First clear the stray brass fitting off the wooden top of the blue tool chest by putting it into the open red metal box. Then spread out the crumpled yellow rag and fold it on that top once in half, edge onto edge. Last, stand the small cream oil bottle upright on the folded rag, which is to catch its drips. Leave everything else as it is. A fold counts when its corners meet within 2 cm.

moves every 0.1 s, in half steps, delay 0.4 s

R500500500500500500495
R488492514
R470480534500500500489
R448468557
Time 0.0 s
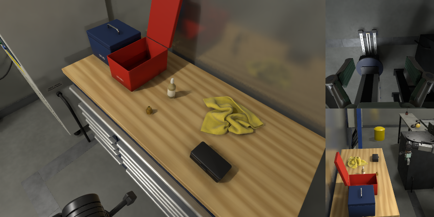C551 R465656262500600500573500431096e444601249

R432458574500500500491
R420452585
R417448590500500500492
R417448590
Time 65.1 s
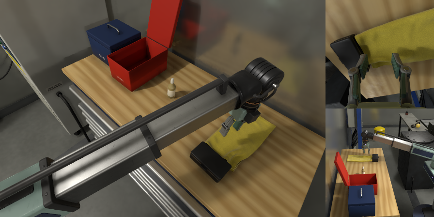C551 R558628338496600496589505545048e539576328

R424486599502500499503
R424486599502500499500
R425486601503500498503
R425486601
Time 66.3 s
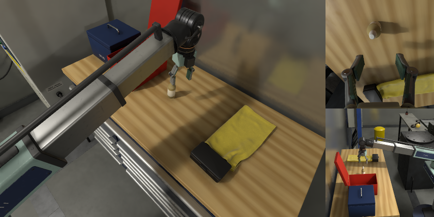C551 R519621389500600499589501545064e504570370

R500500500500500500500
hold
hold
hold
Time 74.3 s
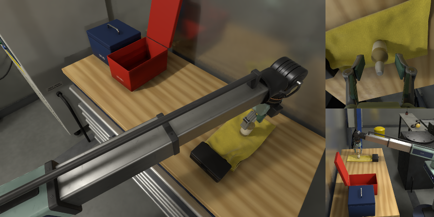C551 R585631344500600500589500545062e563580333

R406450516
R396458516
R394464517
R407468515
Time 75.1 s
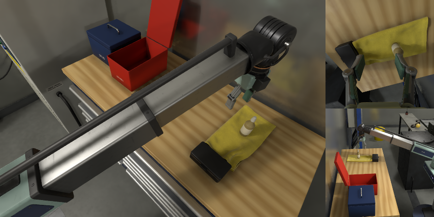C551 R560607348501600500589500545062e540557336

hold
hold
hold
hold
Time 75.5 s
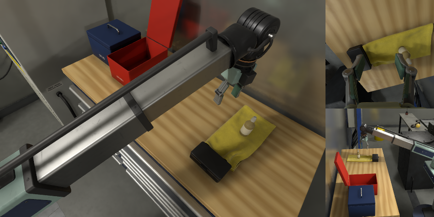C551 R554605349501600500590500545062e534555337

hold
hold
hold
hold
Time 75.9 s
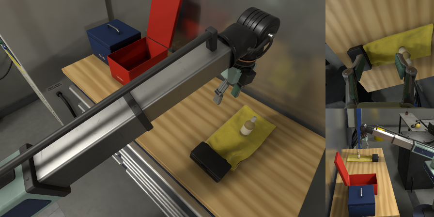C551 R554605349500600500589500545062e534555337

hold
hold
hold
hold
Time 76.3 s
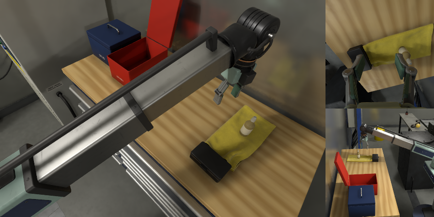C551 R554605349500600500589500545062e534555337

done
